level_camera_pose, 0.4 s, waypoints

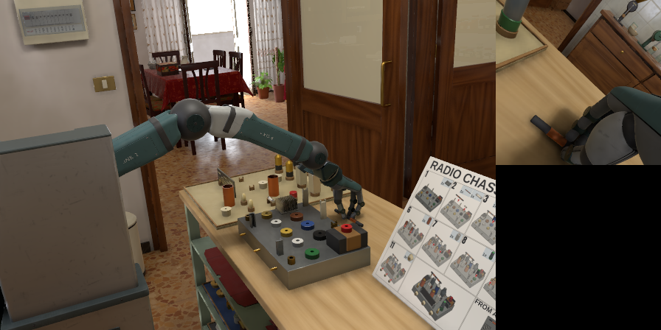R 247 587 1227, 0 100 0, 93 0 37, 7, tips 15 36 125, 21 57 126, 4 58 126. Base. Camera 1422, -3 32 95, 100 8 0
R562647557500600500593500537007t500500500i500500500m500500500 B500500500

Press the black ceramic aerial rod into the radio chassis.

R562647557500600500593500537000t500510497i500494498m500496498
